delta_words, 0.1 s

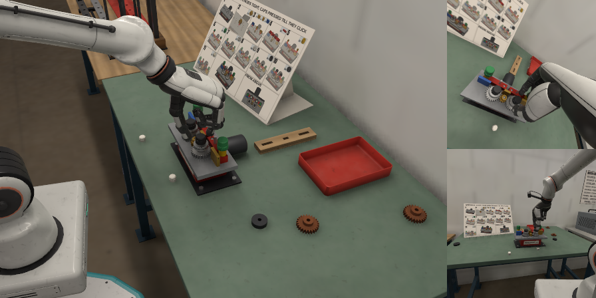R -58 616 817, -1 100 -1, 95 1 32, 18, tips 21 38 177, 22 95 178, 9 62 105, -14 57 94, -30 56 85. Base. Camera 755, 0 64 77, 100 0 0

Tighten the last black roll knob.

R up 1 tipaway 1 ccw 10 open 1t500500500i500499500m500500500r500501500l500500500 B500500500
